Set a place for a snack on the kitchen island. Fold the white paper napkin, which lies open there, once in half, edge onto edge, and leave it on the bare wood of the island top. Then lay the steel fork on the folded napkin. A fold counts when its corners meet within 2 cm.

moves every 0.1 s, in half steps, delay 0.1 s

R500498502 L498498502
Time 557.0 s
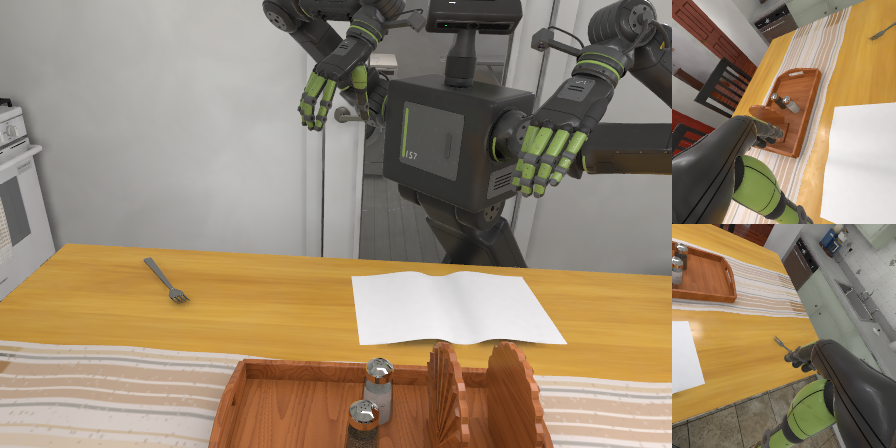C526 R505561481499600500424500435096t515488623i521606624m504606625r487607622l472604602e477519558 L577564420500600500575500566096t515512623i521394624m504394625r487393622l472396602e658558437

Lm500502500
Li498500500m500519499r500511501l500502501
Li496500500m500544485r500542494l502524507
Li495500500m502555462r502563467l506554496
Lm502540457r503550448l507560468
Li498500500m502517470l505538455
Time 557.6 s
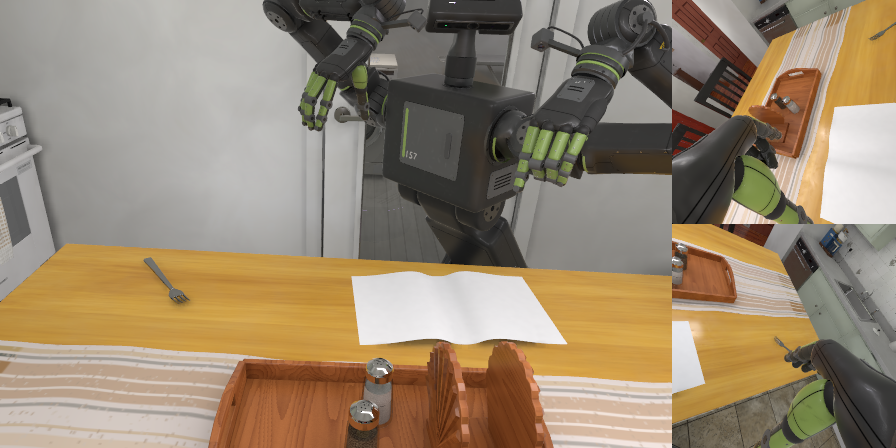C526 R505561481499600500424500435096t515488623i521606624m504606625r487607622l472604602e477519558 L576564420499600500575500566076t515512623i517395624m505448599r488450602l476439605e658558437

Ll501511465
Lm500501494l500500486
Lm500500495r500499495l500499494
Rm500498500
Ri498500500m500481499r500489501l500498501
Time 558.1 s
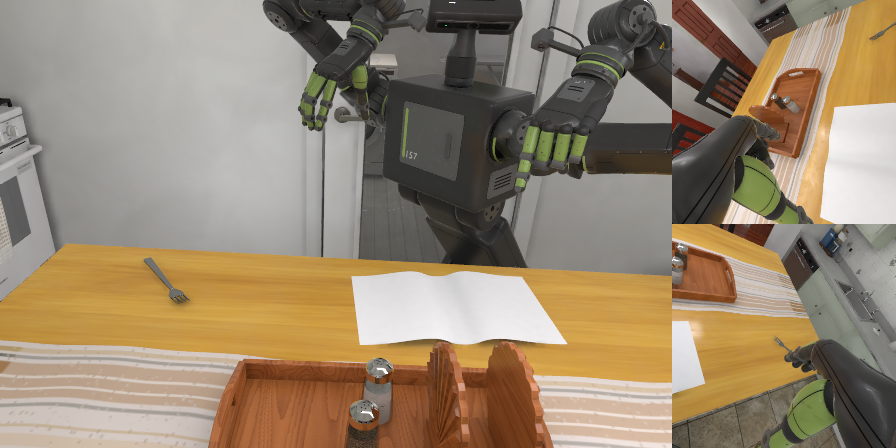C526 R505561481499600500424500435096t515488623i521606624m504606625r487607622l472604602e477519558 L577564420499600500575500566072t515512623i515395624m506457575r490460568l478462561e658558437

Ri496500500m500456485r500458494l502476507
Ri495500500m502445462r502437467l506446496
Rm502460457r503450448l507440468
Ri498500500m502483470l505462455
Rl501489465
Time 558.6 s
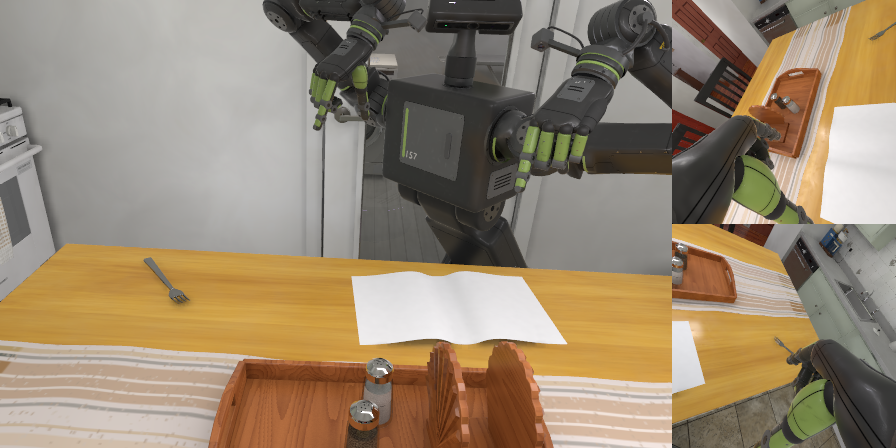C526 R505561481499600500424500435072t515488623i516604624m506545585r490540580l478541586e477519558 L577564420499600500575500566072t515512623i515394624m506457574r490460566l478461560e658558437

Rm500499494l500500486
Rm500500495r500501495l500501494
hold
Rr500500498 L498500500500502500500
Rr500500499 L496506498502506500500e498512494
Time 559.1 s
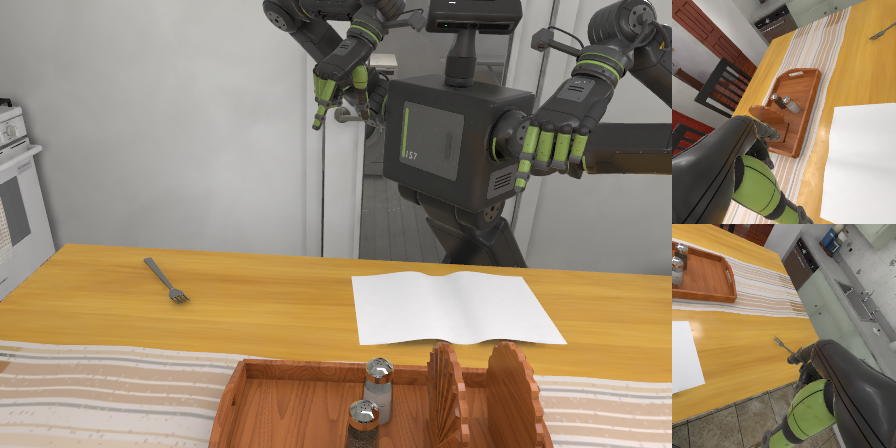C526 R505561481499600500424500435072t515488623i515605624m506544575r490540567l478539560e477519558 L577564420500600500575500566072t515512623i515394624m506457574r490460566l478461560e658558437

L494512494506508502500e496520490
L490516490508512502500e493526486
R498500502 L485522489508516502500e489530482
L481528487508520502500e487534481
L473530487508524504500e481538475
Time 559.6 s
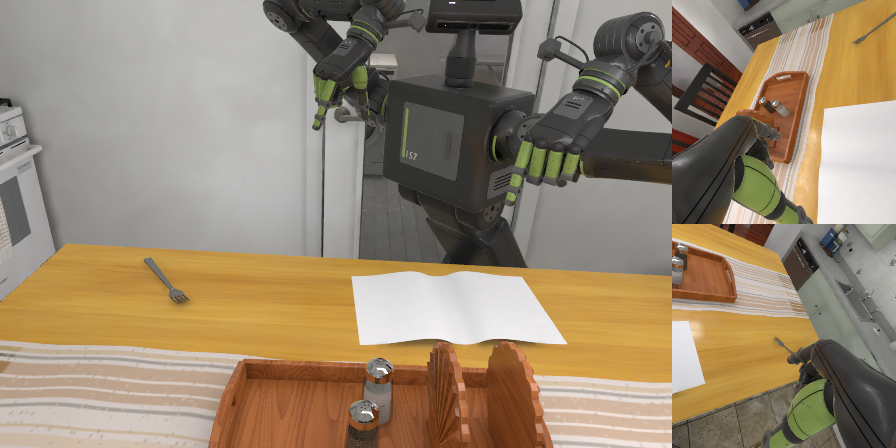C526 R505561481499600500424500435072t515488623i515606624m506544574r490540566l478539560e477519558 L574569418499600507582497557072t515512623i515394624m506457574r490460566l478461560e656563435

L465536488508528504500e475538471
L459538490508530502500e469536471
L452540494506534502500e463536470
Re500498498 L444542499504538502500e459530470
Re500504498 L438542503502540502500e455522470
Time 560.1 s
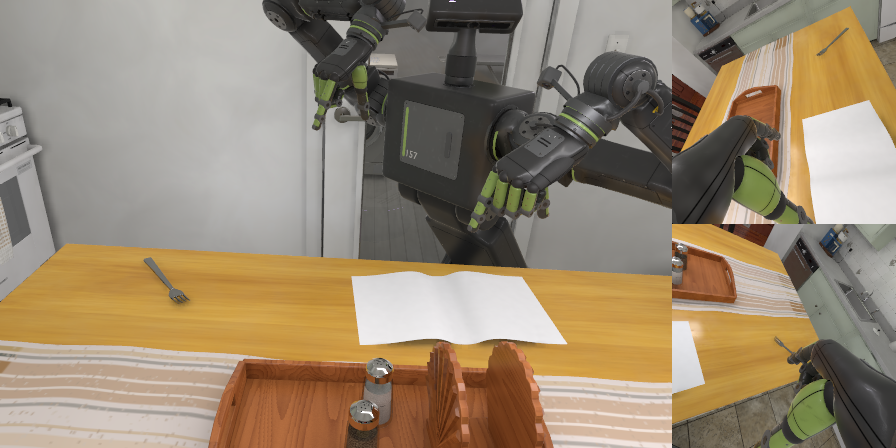C526 R505561481499600500424500435072t515488623i515606624m506544574r490540566l478539560e477519558 L564580415499599514595496531072t515512623i515394624m506457574r490460566l478461560e648574427

R500498504 L434540507500540500500e451518468
L432540511498540500500e447514470
L435538515496540498500e445504472
L437536519494540498500e441496475
L439532519492538498500e445494478
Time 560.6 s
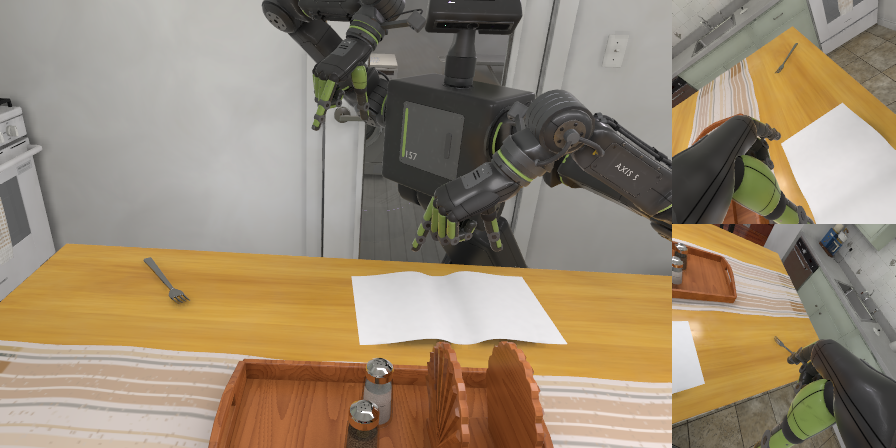C526 R505561481500600500424500435072t515488623i515606624m506544574r490540566l478539560e477519558 L546591416506599513600495494072t515512623i515394624m506457574r490460566l478461560e633578419

L443530519490536496500e445488480
L449526516488534497500e449484484
Re500500498 L457522516488530497500e455482488
Re500502500 L465520514490526496500e460480492
L470516511490522496500e464484494
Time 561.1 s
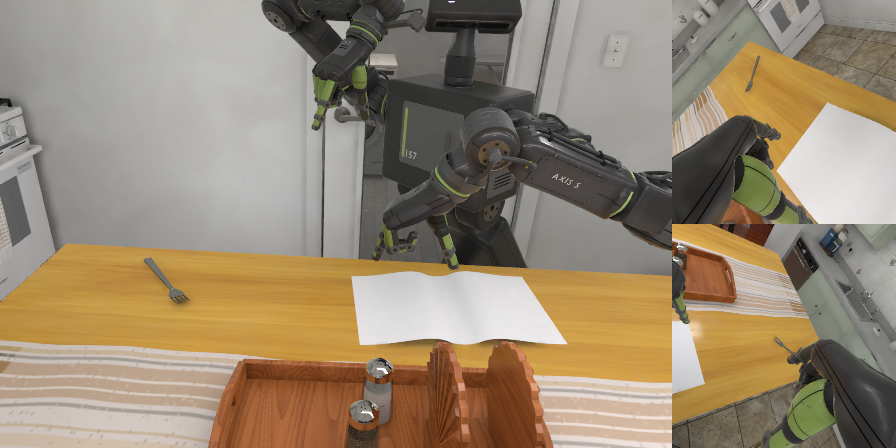C526 R505561481500600500424500435072t515488623i515606624m506544574r490540566l478539560e477519558 L532599420511599501592490463072t515512623i515394624m506457574r490460566l478461560e619574414

L478512509490518496500e470486495
L484508507494512496500e478488497
L490504504496508498500e486492499
L494500504e496494500
hold
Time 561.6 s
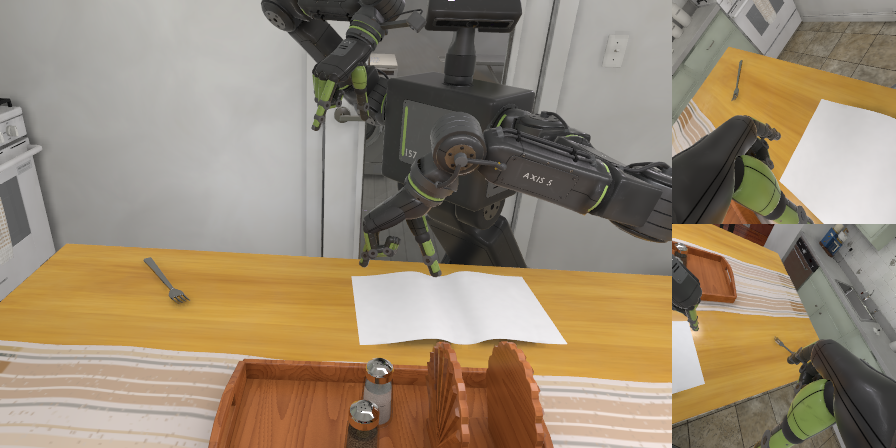C526 R505561480500600500424500436072t515488623i515606624m506544574r490540566l478539560e477518558 L527602421514599493587484453072t515512623i515394624m506457574r490460566l478461560e612571413

hold
hold
hold
hold
hold
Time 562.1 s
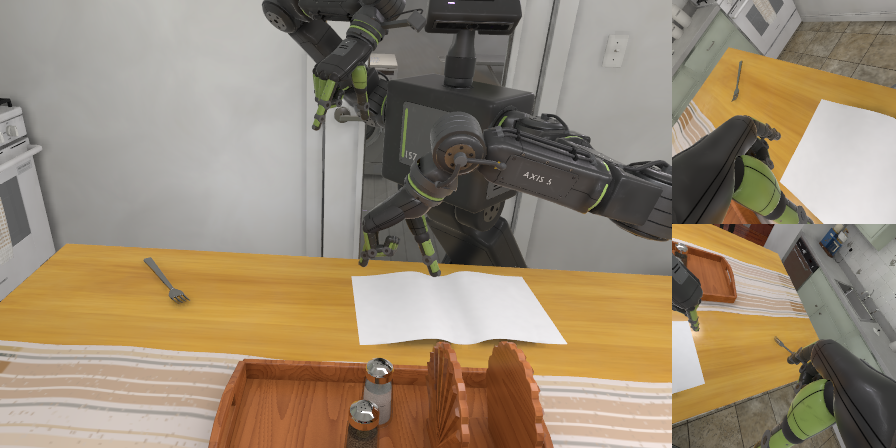C526 R505561481499600500424500435072t515488623i515606624m506544574r490540566l478539560e477519558 L527602421514599493587485453072t515512623i515394624m506457574r490460566l478461560e612570413

L500496506
hold
hold
hold
R482500497t500510502i500490502 L500502504t500490502i500510502
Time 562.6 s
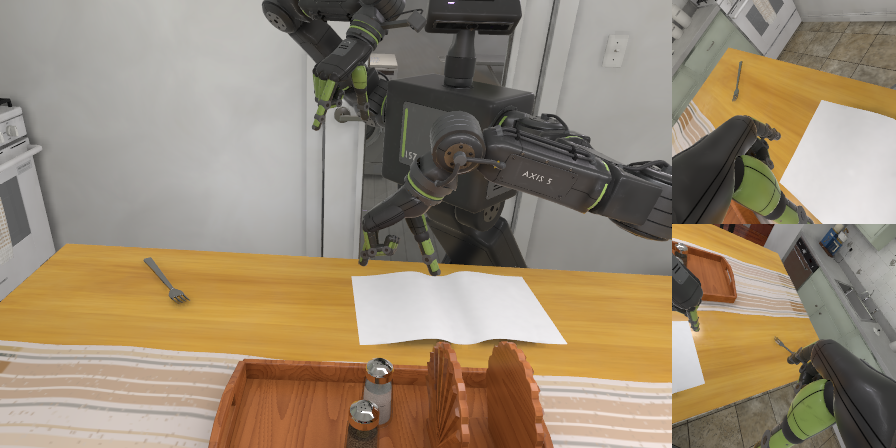C526 R505561481500600500424500435072t515488623i515606624m506544574r490540566l478539560e477519558 L527602421514599493587485453072t515512623i515394624m506457574r490460566l478461560e612570413

R463504490t500512501i500489501 L502510504t500488501i500511501
R443508483t500513501i500487500 L502516502t500487501i500513500
R429508477t500509497i500489492 L500518502t500491497i500511492
R419510472t500510492i500487485 L500522502t500490492i500513485
R419510472498500500500t501513483i501489484e478524501 L500526502t501487483i501511484
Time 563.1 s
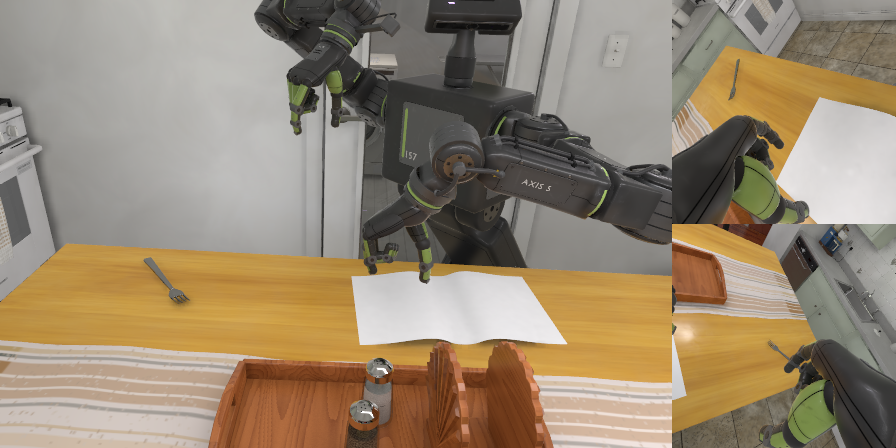C526 R491563476500600501424500435045t515504623i515586621m506544574r490540566l478539560e472523558 L527606421514599493587485453045t515495623i515414621m506457574r490460566l478461560e612572413

R419510472i500497492e482522501 L502530504i500503492
R419508472t499503491i500498496 L502532504t499497491i500502496
R417510472t499501500i500498499 L502536504t499499500i500502499
R417510472t500507500i501492497m500500498r500500498l501501498 L500536502t499493500i501508497m500500498r500500498l501499498
R415512470t500504498i500498499m500500499r500500499l500500499 L500534504t500497498i500502499m500500499r500500499l500500499
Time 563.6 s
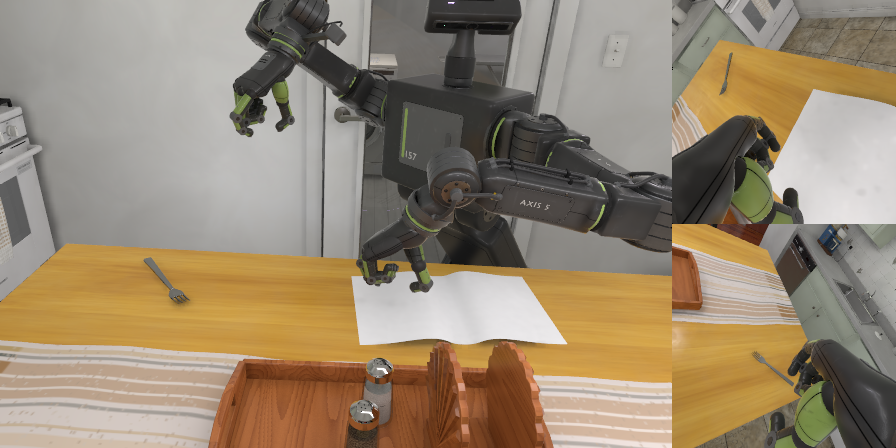C526 R469566467500600500424500435030t516515609i516577608m506544574r490540566l479539560e467530557 L528615421514599493587484453030t516485609i516423608m506457574r490460566l479461560e614575413

R417510472t501500498i500502500m500500501r500500501 L500530504t501500498i500498500m500500501r500500501
R417510472t500497499m500500501r500500501l500500501 L500526504m500500501r500500501l500500501
R419510472 L500522502t500502500
R425510473 L500520502
R431508477 L502516502
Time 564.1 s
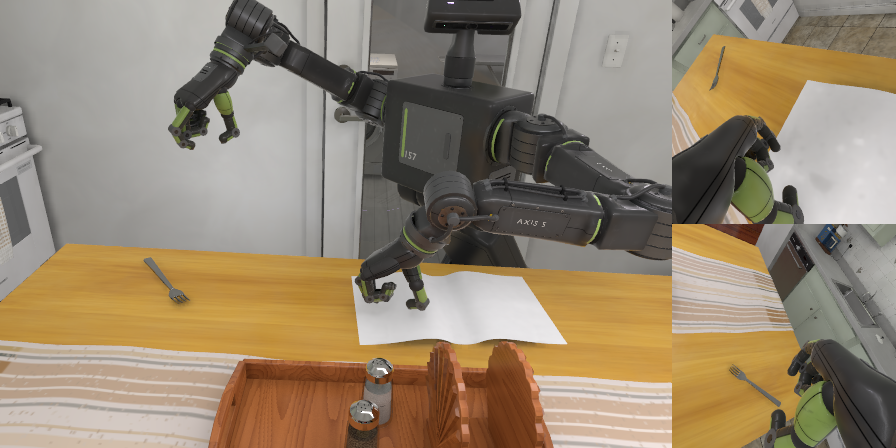C526 R446570459500600501424500435028t516517607i516577607m506544574r490540566l479539559e465537551 L528623421514599493587484453029t516483607i516423607m506457574r490460566l479461559e615578413

R447506482 L500510504
R465502490 L500506504
R484500497
hold
hold
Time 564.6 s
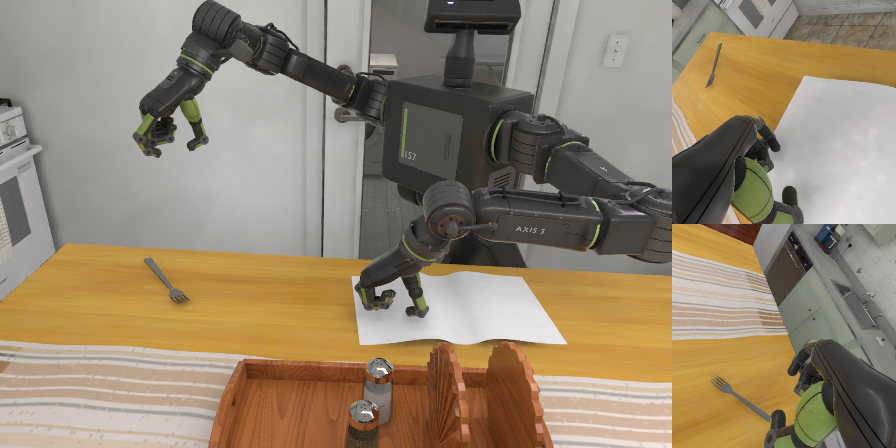C526 R436572455500600501424500435028t516517607i516577607m506544574r490540566l479539559e465541545 L528626421514599493587484453029t516483607i516423607m506457574r490460566l479461560e615579413

hold
R500496504498500500500 L500498502
hold
L500500504
L500504504
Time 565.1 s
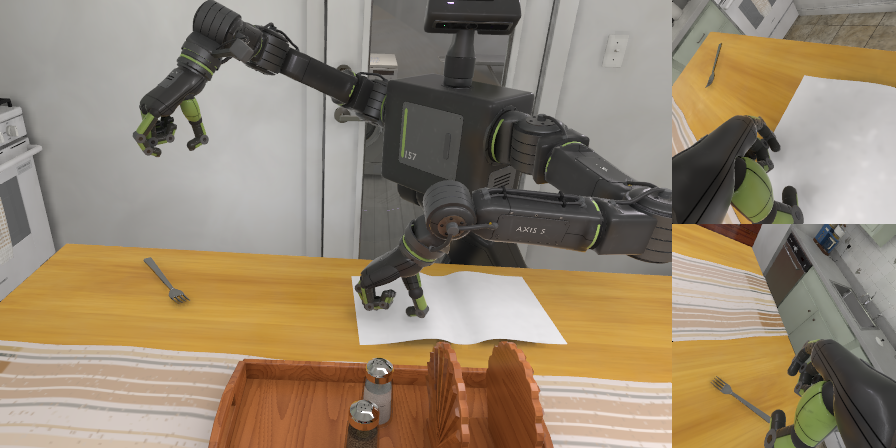C526 R436571455500600500424500435028t516517607i516577607m506544574r490540566l479539559e465541546 L528626421514599493587484453029t516483607i516423607m506457574r490460566l479461560e615579413

L500508502
L500510502
L500510502
L500508504
L500508504
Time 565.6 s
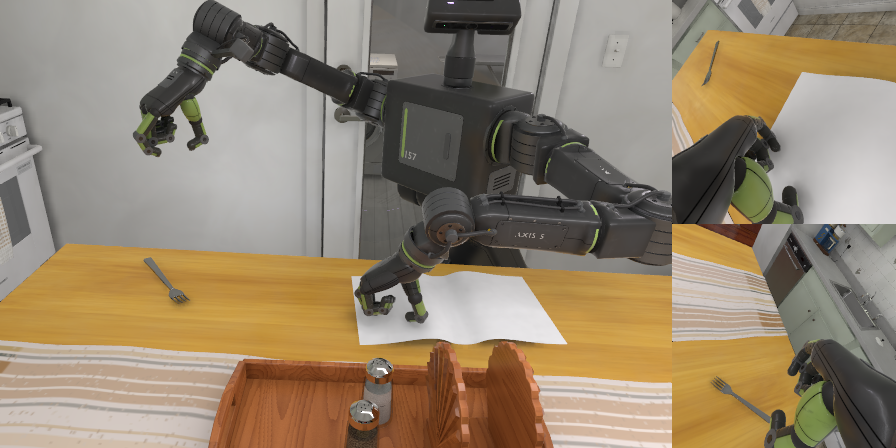C526 R436571455500600500424500435028t516517607i516577607m506544574r490540566l479539559e465541546 L528629421514599493587484453029t516483607i516423607m506457574r490460566l479461560e615580413

L500510504
L500510502
L502496502
Li499498502
hold
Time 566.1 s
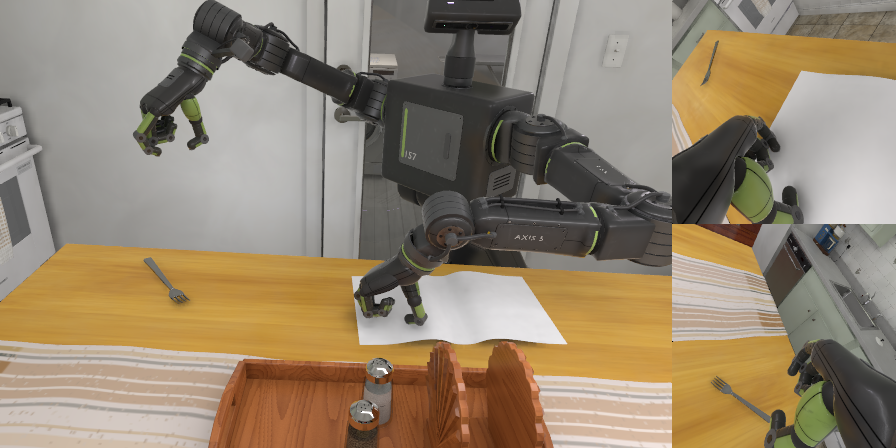C526 R436571455500600500424500435028t516517607i516577607m506544574r490540566l479539559e465541546 L527630421514599493587485453029t516483607i516423607m506457574r490460566l479461560e615581413

hold
hold
hold
L496500504
L482502509500504500500
